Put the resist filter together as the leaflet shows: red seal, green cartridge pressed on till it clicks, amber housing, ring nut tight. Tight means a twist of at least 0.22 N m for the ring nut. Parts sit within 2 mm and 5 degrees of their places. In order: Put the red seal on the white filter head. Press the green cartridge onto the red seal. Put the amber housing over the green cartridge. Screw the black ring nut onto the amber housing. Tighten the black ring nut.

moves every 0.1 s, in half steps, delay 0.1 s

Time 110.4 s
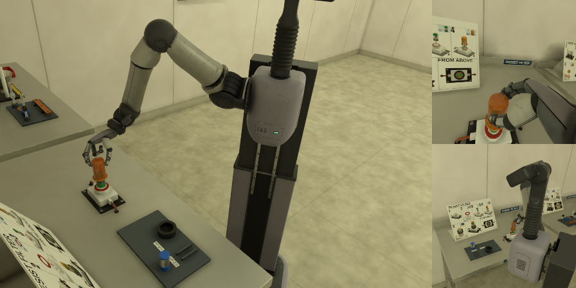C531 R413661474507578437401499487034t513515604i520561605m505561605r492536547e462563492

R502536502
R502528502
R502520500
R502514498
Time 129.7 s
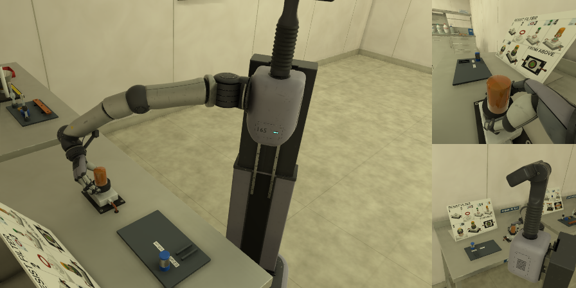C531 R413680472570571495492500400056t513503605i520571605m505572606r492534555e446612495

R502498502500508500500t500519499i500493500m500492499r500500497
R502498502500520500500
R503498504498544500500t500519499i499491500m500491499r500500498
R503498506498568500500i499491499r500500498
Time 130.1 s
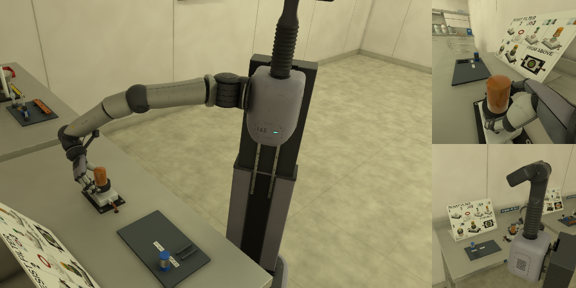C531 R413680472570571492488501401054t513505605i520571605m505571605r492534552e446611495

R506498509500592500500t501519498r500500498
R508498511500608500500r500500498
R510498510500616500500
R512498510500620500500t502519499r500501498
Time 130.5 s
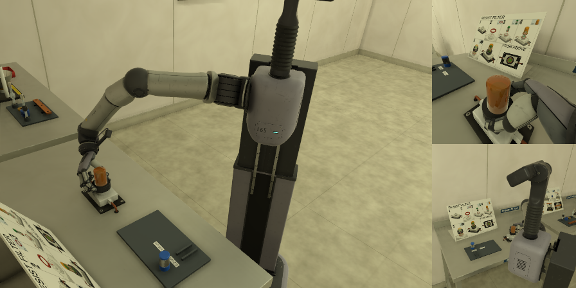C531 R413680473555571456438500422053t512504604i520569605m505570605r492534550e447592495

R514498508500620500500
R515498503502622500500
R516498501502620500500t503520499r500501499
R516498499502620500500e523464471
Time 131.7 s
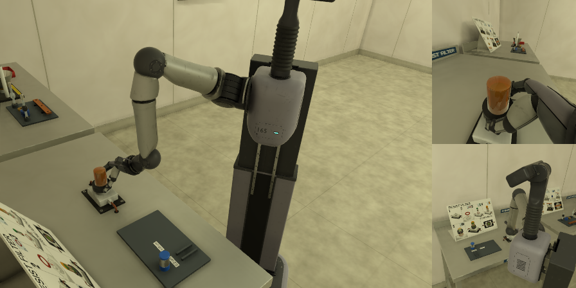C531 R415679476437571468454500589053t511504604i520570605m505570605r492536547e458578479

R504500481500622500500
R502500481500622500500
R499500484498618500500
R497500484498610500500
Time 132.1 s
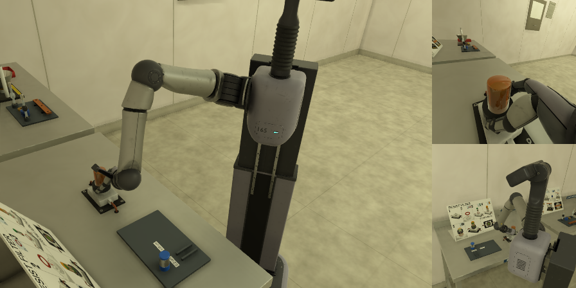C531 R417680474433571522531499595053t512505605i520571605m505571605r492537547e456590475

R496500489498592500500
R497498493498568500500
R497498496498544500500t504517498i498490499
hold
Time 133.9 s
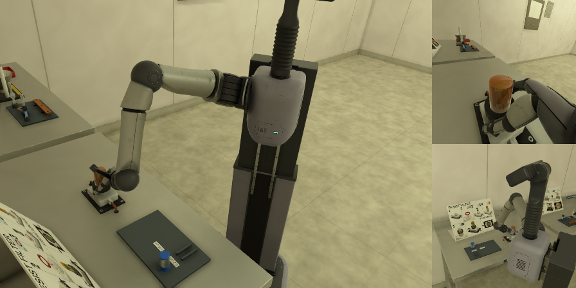C531 R416679474429571505507500600069t513499605i520580605m505580605r492534552e456586476

R501498514502380498500
R500500512502382498500
R498500511502384498500e483488546
R497500507500384498500
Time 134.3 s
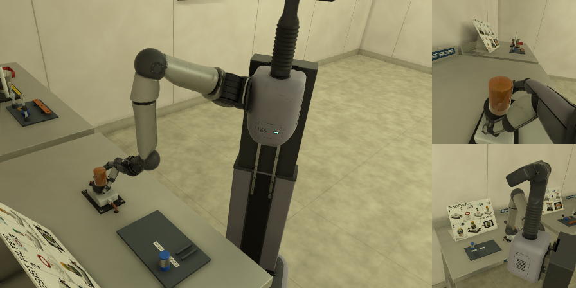C531 R414679475443571459442499581069t513499605i520580605m505580605r492534555e459578478

R495500505500384498500
R494500501498382500500
R492498500498380500500e472522552
R489498498498380502500
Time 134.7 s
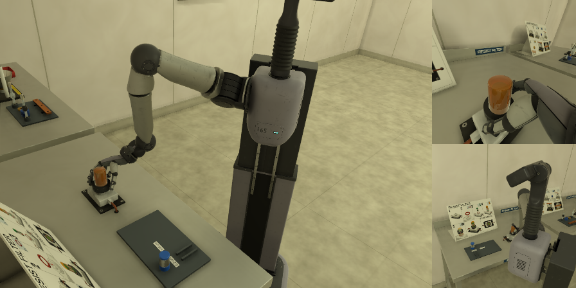C531 R414680475481571432404500527069t513499605i520580605m505580605r492534555e454578488

R489498498500378502500
R489500498500378502500
R491500498502378500500
R493500495502378500500
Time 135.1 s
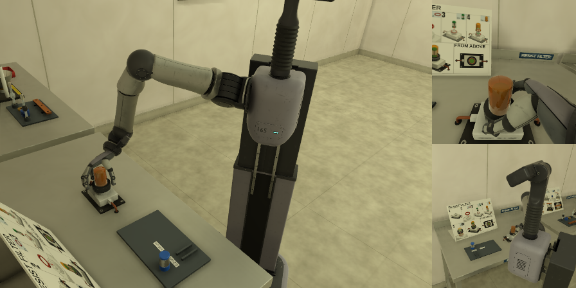C531 R413680473529571436409499458069t513499605i520580605m505580605r492534555e450584494

R495498493502378500500
R497498493502384500500
R498498492500394500500t500502500i500496500m500498500
R499498494500418500500t500505500i500494500m500495500
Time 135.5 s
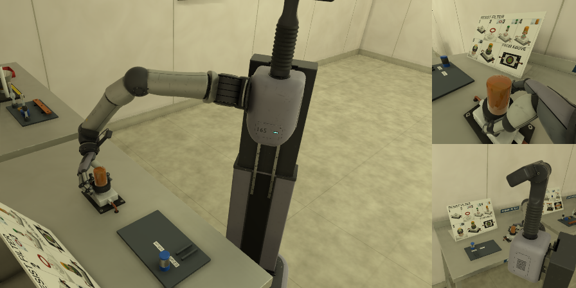C531 R413680472566571475465500406068t513499605i520579605m505580605r492534555e446602496

R502496498500442502500i500494500
R502496498500466502500t500504500i500494500m500495500
R504496497t500504500i500494500m500495500
Rt500505500i500494500m500495500
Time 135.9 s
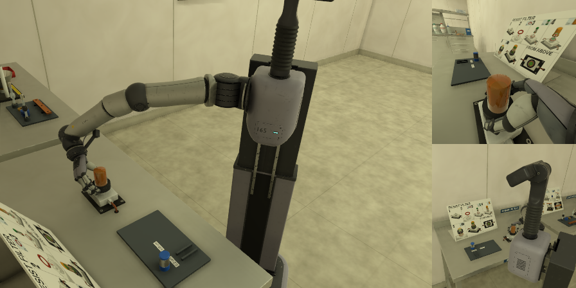C531 R413680472570571494491500400057t513504605i520572605m505573605r492534555e446611497

R504496499500498500500t500499500i500500501m500495500
R502496500t500502500i500499500m500499500
Rt500509500i500495500m500497499r500500499
R502498502500508500500t500517499i499492499m500494498r500500497
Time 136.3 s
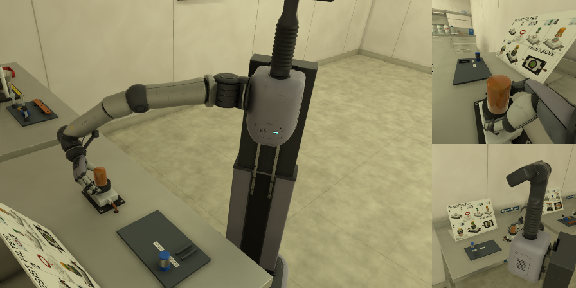C531 R413680472570571495492501400055t513504604i520571605m505571605r492534555e446612496

R503498504498522500500t501519499i499491500m500492499
R503498506498548500500i499491499m500492499
R503498507500572500500t501519499i499490499m500491499r500500498
R506498509500594500500r500500498
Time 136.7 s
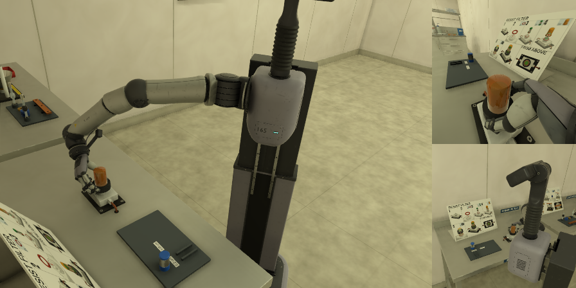C531 R413680472568571483476500403053t513505604i520570605m505571605r492534552e446607497

R508498511500608500500r500500498
R510498510500616500500
R512498508502620500500t501520498r500500498
R513498506502620500500
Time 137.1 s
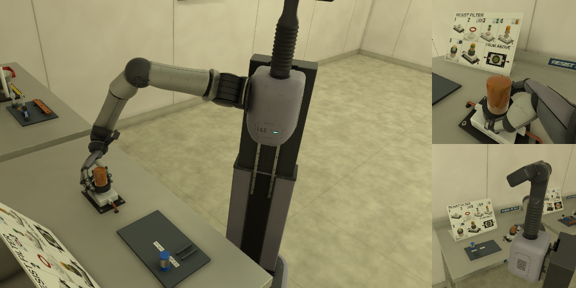C531 R413680473540571442418499443053t512504605i520569605m505570605r492534550e448587497

R515498505500620500500
R517498503500620500500m500493499r500501498e520456480
R516498501500620498500e520468468
R516498497500618498500
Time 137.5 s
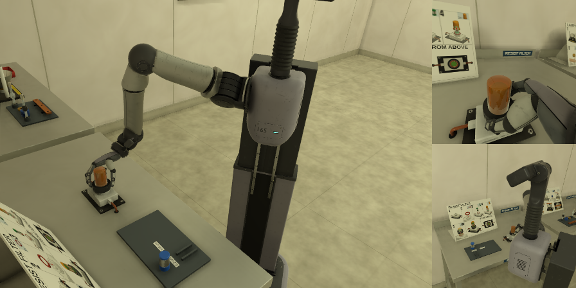C531 R413680475493571430400500510053t511504604i520569605m505570605r492535547e452579495

R515498495500616500500
R515498493502616500500t505520498r499501500
R513500491502618500500
R512500489500620500500
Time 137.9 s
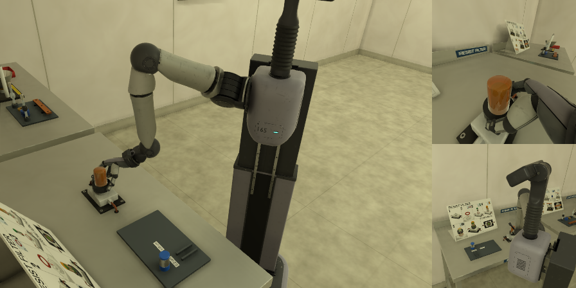C531 R414680475455571446423500564053t511505604i520569605m505570605r491536547e454577489

R512500487500620502500
R509500486500620502500
R507500484500622500500
R505500483498622498500
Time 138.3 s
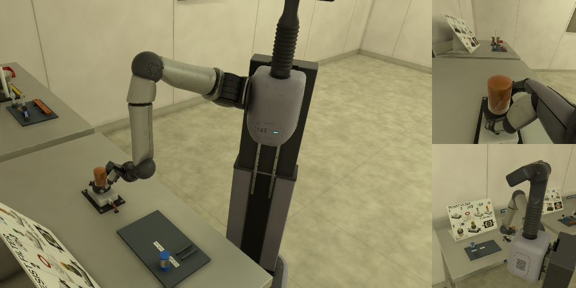C531 R416680475430571488482500598053t512505604i520570605m505570605r491536547e456581480

R503500483498622498500
R499498484500616500500
R497498486500608500500
R498498488500588500500
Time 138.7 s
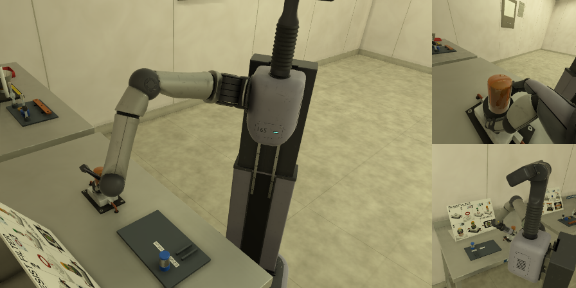C531 R417680474439571535549500587053t513506604i520571605m505571606r491536547e455592477

R498498492498564500500t503518499i499489499m499490498
R501498494498538500500
hold
R502498498500506502500
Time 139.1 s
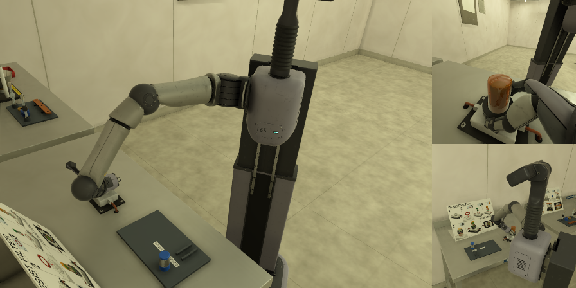C531 R417680473456572554578500563053t514506604i520571605m505571605r491536547e454603475

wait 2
Rt501517499i499490500m500492499
Rt500507500i499496500m500496500
R504498499500490502500t500499500i500501500m500501500
R504498501500474502500t500498500i500502500m500502500
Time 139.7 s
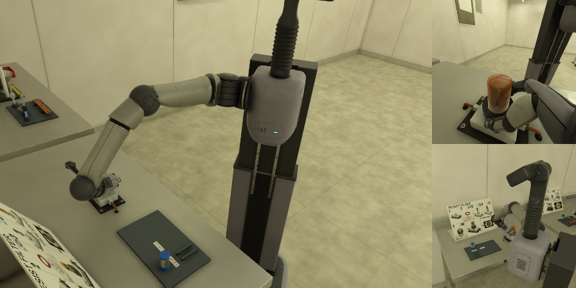C531 R417680473456572554578500563054t514505604i520571605m505571606r491536547e454603475

R505498503500448502500t500497500i500503500m500503500
R505496507500424502500t500497500i500503500m500504500
R506496511500404500500t499495500i500507500m500506500r500499503
R507496513500390500500t499497500i500505500r500499504
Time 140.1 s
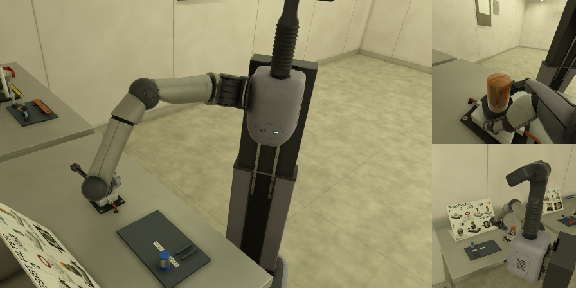C531 R417680473444571542560500580061t514502604i521575605m505575606r491536547e454597476

R507498513500384500500r501499504
R505498513500380500500t499500500i499500500r501499504
R503498514502380500500r500499504e510446520
R501498514502380498500r500499503e505458526
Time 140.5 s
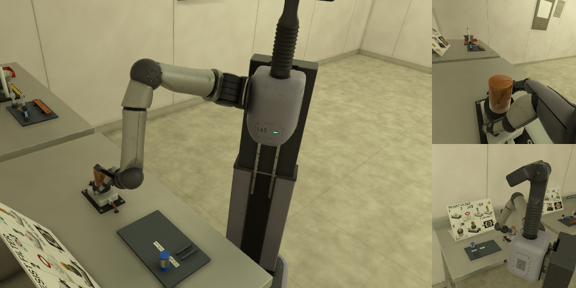C531 R416680475429570499498500600068t513499604i520580605m505579606r492535552e456584478

R498500513502382498500e497472535
R498500509500384498500r500500501
R497500507500384498500
R494498503500384500500
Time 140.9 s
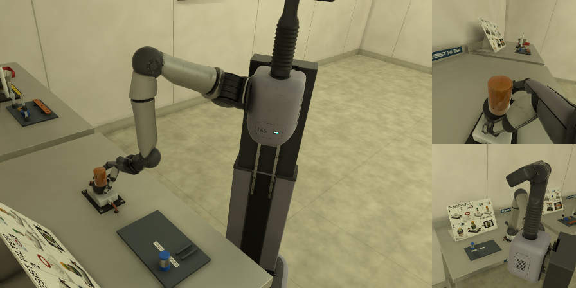C531 R414680475447571455435500576068t513499604i520579605m505579605r492534555e456578484

R493498503500382500500
R490498502498382500500
R490498500498380500500e476528541
R489498498500378502500e477540527
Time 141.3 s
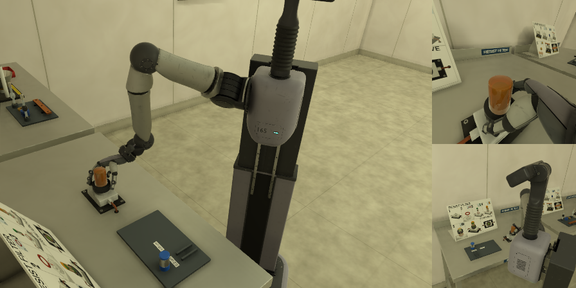C531 R413680474487571431402500518068t513499604i520579605m505579605r491534555e452578493

R489500496500378502500e477554517
R491500494500378500500
R493500493502378500500
R495498493502378500500
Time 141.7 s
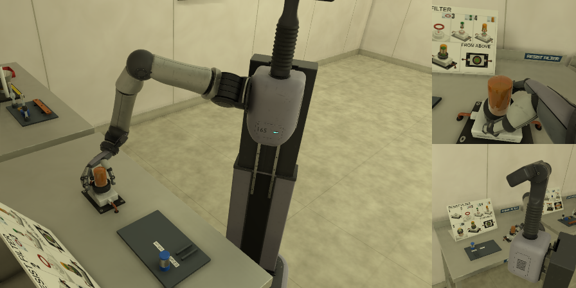C531 R413680473540571442418499443068t513499604i520579605m505579605r491534555e447589497

R497498494502384500500
R499498494502394500500t500503500i500498500m500498500
R499498496502418502500t500505500i500495500m500495500
R499498496500442502500t500505500
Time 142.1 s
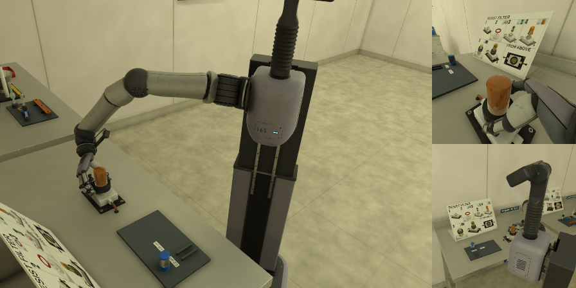C531 R413680472566571475465500406067t513500604i520579605m505579606r491534555e445602498

R502498498500466500500t500505500i500496500m500495500
Rt499500500i500495500m500495500
R504498499498494500500m500495500
Ri500495500m500498500
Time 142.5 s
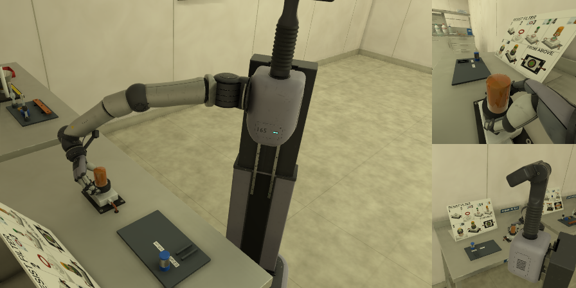C531 R413680472570571494491501400057t513504604i520573605m505573606r491534555e446612498

Rt500507500i500498500m500498499
Rt501514500i500496500m500495499r500500498
R502496502500508500500t501520499i500493500m500492499
R502496502500522500500t501518499i500492500m500492499r500500497
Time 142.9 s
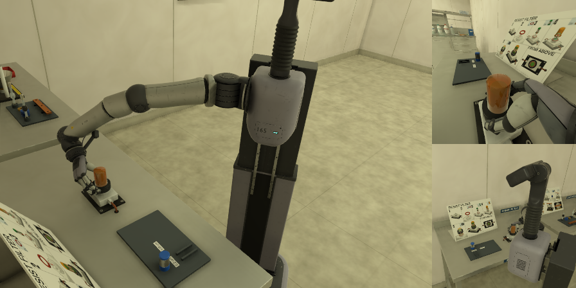C531 R413680472570571494492500400055t513504605i520571605m505571605r491534555e446612498

R505498503500546500500t501518498i499490499m500490498
R505498505500572502500r500500498
R507498507500594500500i499491499r500500498
R510498508500608500500t502520499i500493500m500493499r500500498
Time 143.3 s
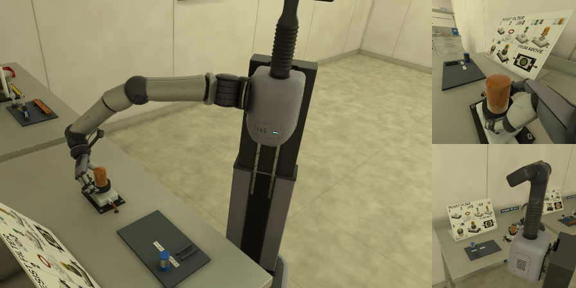C531 R413680472567571479470500405053t512504604i520570605m505570605r492534552e445603498

R510498510500616500500
R512498510500620500500r500501498
R515498505500620500500
R517498503500620500500
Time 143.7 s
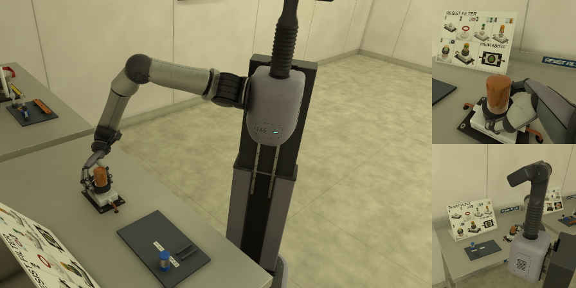C531 R413680473540571442418499442053t512504604i520570606m505570605r492534550e448587499

R516498501502620498500i499492499m500492499r500501498
R516498497502620498500e519468470
R515498495502620500500
R515500493500620500500t505519499r500501499
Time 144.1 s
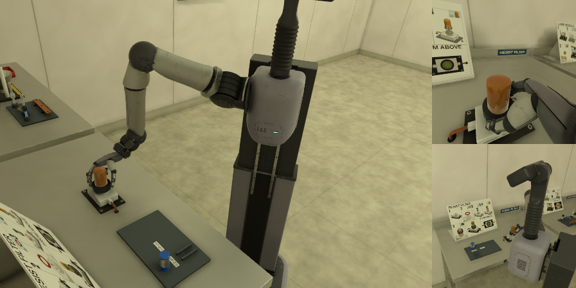C531 R413680475494571430400500509053t510505604i520570605m505571605r491536547e451578498

R515500491500622502500
R512500489500622500500
R512500487502622500500
R509500486500620500500
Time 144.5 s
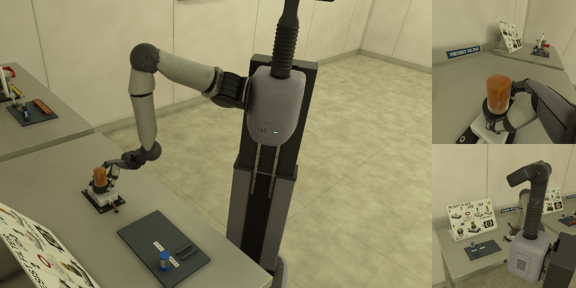C531 R415680476450571451430500572053t511505604i520570605m505571605r491536546e453579490

R507498484500620500500t506519499
R505498483500622500500
R503498483500622500500
R500500482500622500500
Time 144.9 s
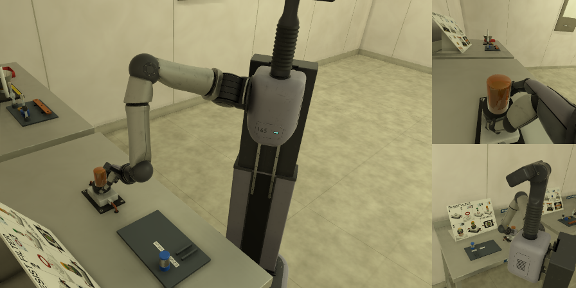C531 R416680475430571495493500600053t511505605i520571605m505570605r491537546e453585483

R499500484500616500500
R497500486498608500500
R498500490498586500500
R499500494498562500500
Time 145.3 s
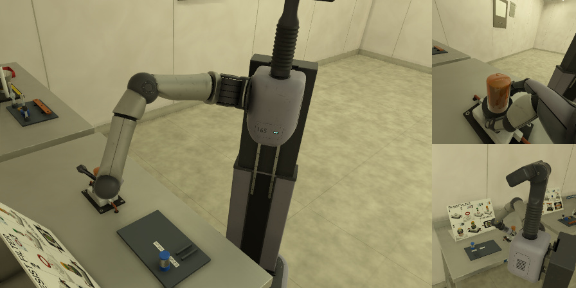C531 R417680474442571540557500582053t513506605i520571605m505571605r491537546e453597478

R500498498500536500500
hold
hold
hold
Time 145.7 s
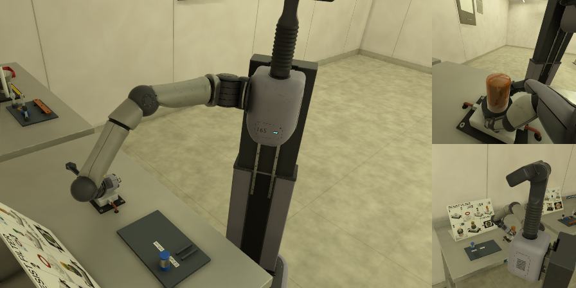C531 R417680473456571555578499563053t514506605i520571605m505571605r491537546e453604476

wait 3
Rt502518498
R503498504
hold
hold
Rt502516499i499492500m500493499
R500498502t501507500i500497500m500497500
R502496502498490500500t500499500i500501500m500501500
R503496504498476500500t500498500i500502500m500502500
R503496506498448502500t500497500i500503500m500503500
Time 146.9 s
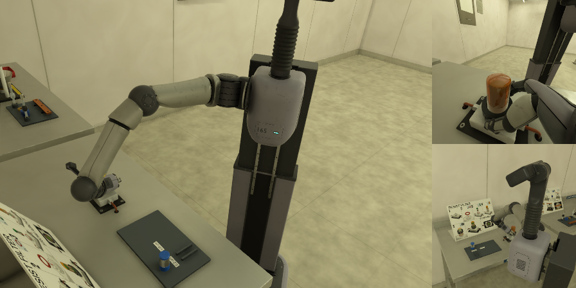C531 R417680473455572553576500565056t513504605i520572605m505571605r491537546e453604476

R506498509500424502500t500496500i500504500m500504500
R506498511500402500500t500495500i500506500m500507500r500499503
R509498513500390500500t500498500r500498505
R507498513500384500500r500498506
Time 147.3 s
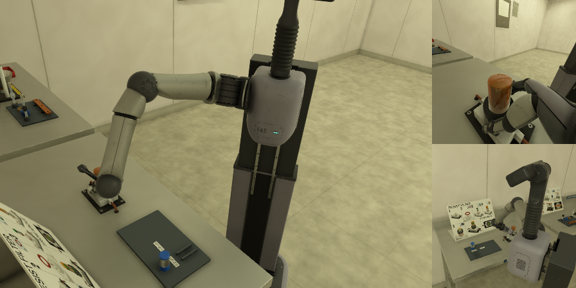C531 R417680474436571528540500591067t513499605i520578605m505578605r491536548e453595479

R505498513500382500500r500499505
R503498514500380500500r500499504
R500498512502380498500e503452536
R498498513502380498500
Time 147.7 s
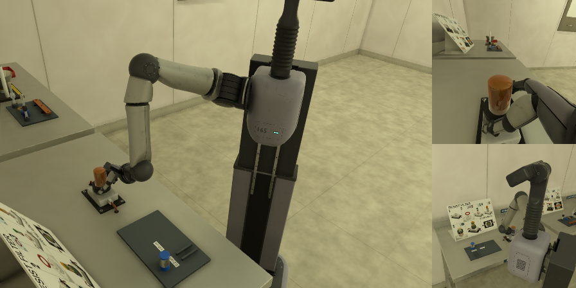C531 R415680475432571480472500596068t513499605i520579605m505580605r492534554e453583484

R496498509500380498500
R495500507500380500500
R495500505500378500500
R494500503500378500500
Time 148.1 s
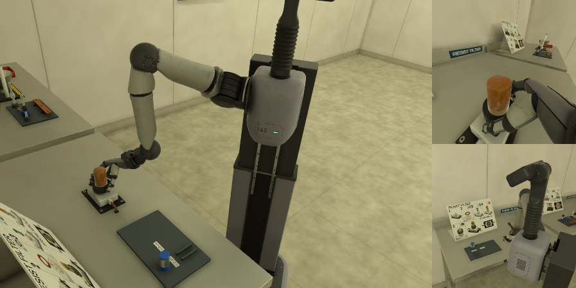C531 R414680475461571442417500556068t513499605i520579605m505580605r492533555e453578491

R492498502500378500500
R490498500500378500500e483526536
R487500498500378502500e480540524
R489500496500378502500
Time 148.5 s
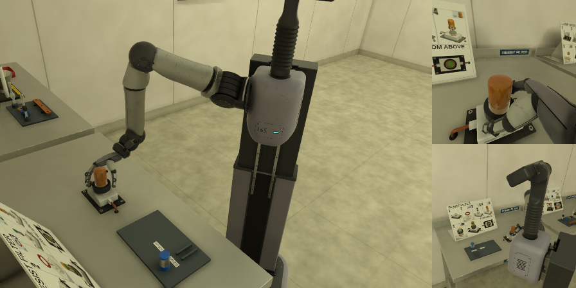C531 R413680474514571431402500480068t513499605i520579605m505580605r492533555e450581500

R491500494500378502500
R495498493502378500500
R497498493502380500500
R497498493502386500500
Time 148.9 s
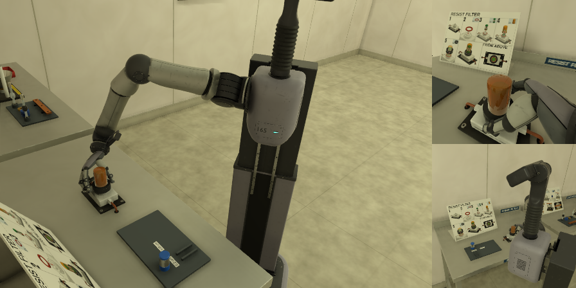C531 R413680472552571452433499426068t513499605i520579605m505580605r492533555e447589501

R499498494502400500500
R500498498502432502500
hold
R502496502
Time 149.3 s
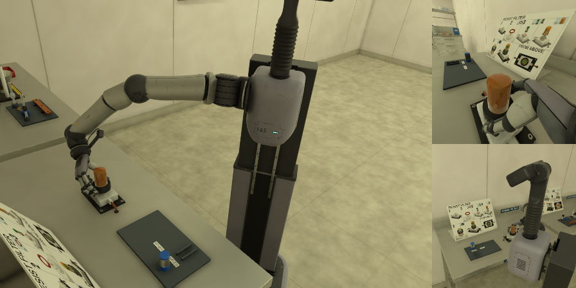C531 R413680472569571487481500402068t513499605i520579605m505580605r492533555e445606500

hold
hold
hold
hold
hold
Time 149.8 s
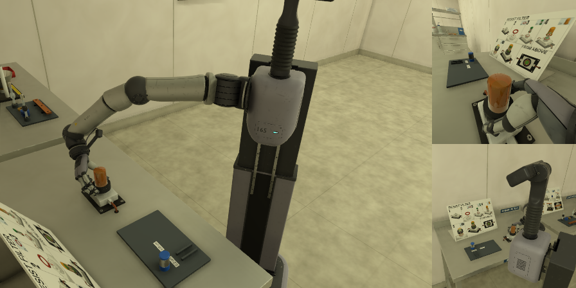C531 R413680472569571487482500402068t513499605i520579605m505580605r492533555e445606500

R504498497
hold
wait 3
R504498497500490500500t500505500i500495500m500495500
R504498497500480500500
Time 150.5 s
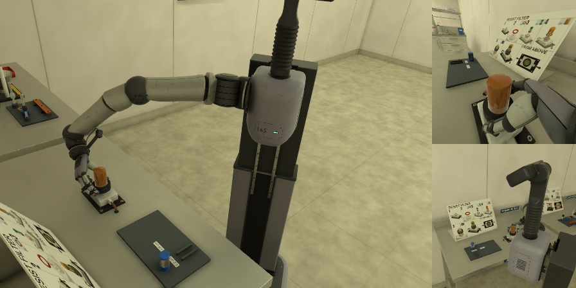C531 R413680472569571487482500402068t513499605i520579605m505580605r492533555e445606500

R504500497500480500500t500505500i500495500m500495500
Rt499505500i500495500m500495500
R502498498500494500500t499500500i500495500m500495500
Ri500495500m500495500
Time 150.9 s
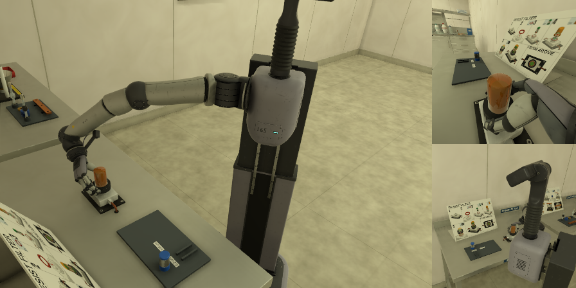C531 R413680472570571494491500400056t513504605i520572605m505573605r492533555e445611499

Rt500504500i500498500m500498500
Rt500516499i500495500m500495499r500501499
R502498502500510500500t501527497i499490499m500491498r500500497
R502498502500524500500t501529496i499488499m500489497
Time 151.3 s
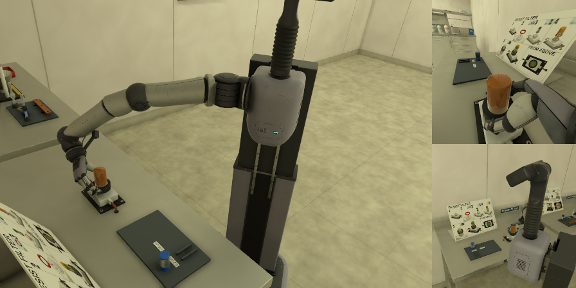C531 R413680472570571495492500400055t513504604i520571605m505571605r492534555e445611499

R503496504500548500500t501529495i499486498m500486497r500500498
R503498506498570500500r500500498
R505498507498592500500r500500498
R506496509500606500500m500488498r500500498
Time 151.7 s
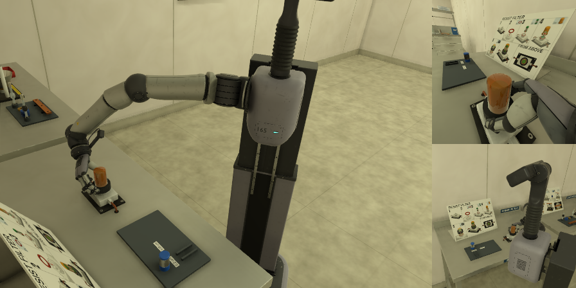C531 R413680472565571475464500407052t513505604i520570605m505570605r492534551e445598502

R508496509500614500500
R510496508500616500500r500501498
R512496508500616500500
R513498506500616500500
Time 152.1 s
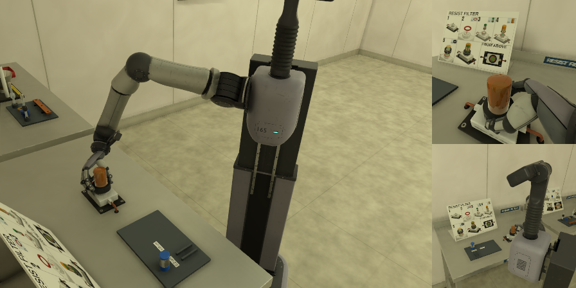C531 R413680473542571443420499440052t512505604i520569605m505570605r492534549e447587503

R515498503502616498500t504529496i499488499r500501498
R517498503502616498500
R516498501502616498500
R516498497502616500500
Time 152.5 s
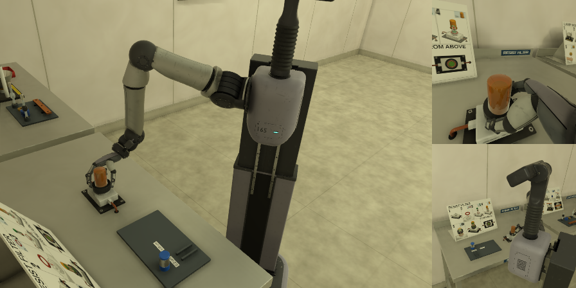C531 R413680474497571429400500504052t512505604i520569605m505570605r491535547e450579502

R515498495502616500500
R515498493502616500500t506529495r500501500
R513500491500616500500
R512500489500616500500
